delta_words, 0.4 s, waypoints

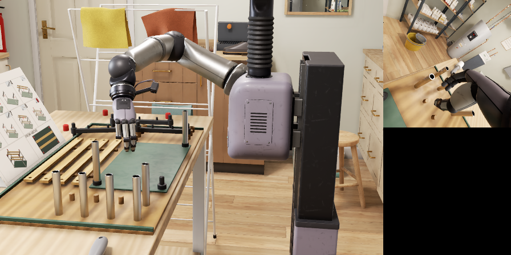R -154 397 1246, 1 100 1, 11 0 -99, 29, tips 12 19 105, 20 60 106, 6 60 106, -8 34 55. Base. Camera 556, 0 27 96, 100 0 0

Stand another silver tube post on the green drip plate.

R right 42 down 20 near 34 ccw 4 close 1t500501500i500501500m500500500r500500500 B500500500
